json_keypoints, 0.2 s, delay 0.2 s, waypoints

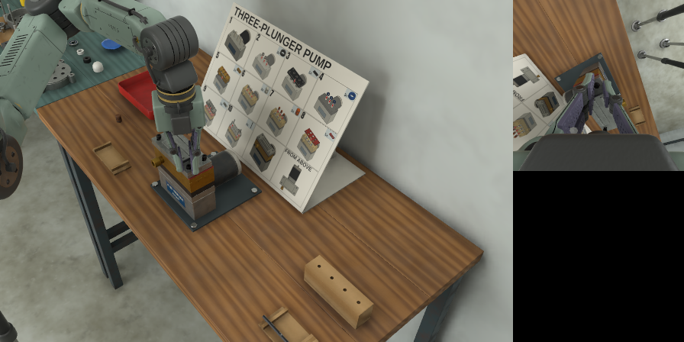R 549 -114 160, 0 -1 -100, -92 40 -1, 14. Base. Camera 246 -792 826, 41 60 -69, 82 -57 -1
{"arm": {"points": [548.4, -112.5, 279.9, 564.2, -120.9, 160.0, 532.9, -107.1, 159.8]}, "base": [0.0, 0.0, 0.000]}

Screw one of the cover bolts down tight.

{"arm": {"points": [547.2, -122.1, 279.9, 562.9, -129.7, 160.0, 531.8, -116.0, 159.8]}, "base": [-0.2, -0.3, -0.001]}
